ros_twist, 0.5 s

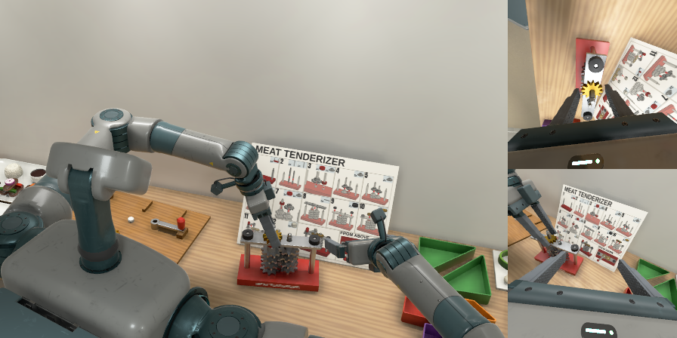R 608 -273 228, 65 53 -54, 63 -78 0, 128. L 608 -49 152, 22 -27 -94, 78 63 0, 62. Base. Camera -460 -565 1169, 73 39 -57, 49 -87 2

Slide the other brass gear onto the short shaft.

right_twist: {linear: {x: 0.000, y: 0.000, z: 0.000}, angular: {x: 0.00, y: 0.00, z: 0.00}}
right_gripper: {position: 0.128}
left_twist: {linear: {x: -0.005, y: 0.016, z: 0.111}, angular: {x: 0.00, y: 0.00, z: 0.00}}
left_gripper: {position: 0.062}
cmd_vel: {linear: {x: 0.000, y: 0.000}, angular: {z: 0.000}}
